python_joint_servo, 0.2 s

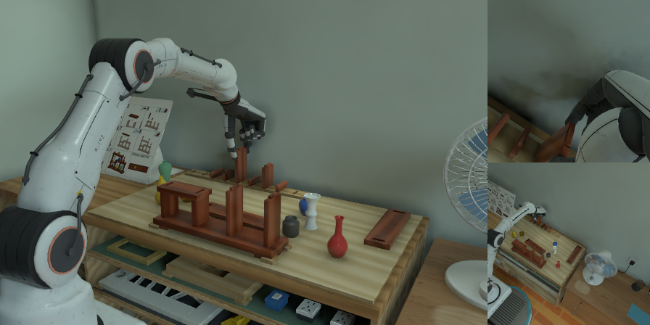R joints -9 36 67 -21 43 4, 854 122 123, 7 0 -100, 100 0 7, 29, tips 22 32 176, 22 103 178, 9 62 102, -14 57 91, -30 56 82. Torso joints 405. Base. Camera -297 -606 475, 82 51 -28, 53 -85 0
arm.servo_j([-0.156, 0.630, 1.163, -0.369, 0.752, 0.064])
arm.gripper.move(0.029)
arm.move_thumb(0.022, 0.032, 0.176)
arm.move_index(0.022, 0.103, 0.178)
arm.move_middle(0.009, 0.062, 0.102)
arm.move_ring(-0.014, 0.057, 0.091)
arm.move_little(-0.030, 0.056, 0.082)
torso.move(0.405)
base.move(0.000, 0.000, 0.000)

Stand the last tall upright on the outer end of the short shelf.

arm.gripper.move(0.014)
arm.move_thumb(0.024, 0.066, 0.167)
arm.move_index(0.026, 0.070, 0.169)
arm.move_middle(0.009, 0.062, 0.097)
arm.move_ring(-0.014, 0.057, 0.087)
arm.move_little(-0.029, 0.057, 0.078)
